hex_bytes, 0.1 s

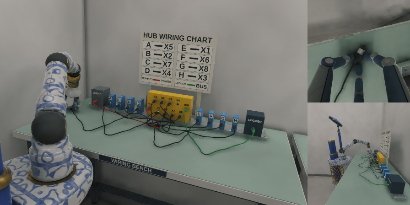R -455 526 1448, -13 97 22, 89 2 45, 27, tips 0 -22 147, 19 11 146, -17 11 146. Base. Camera 545, 2 31 95, 100 -6 0

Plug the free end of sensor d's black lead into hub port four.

7FE80A81084D7F3813DF88008008007FE7F27F6800800800800800800
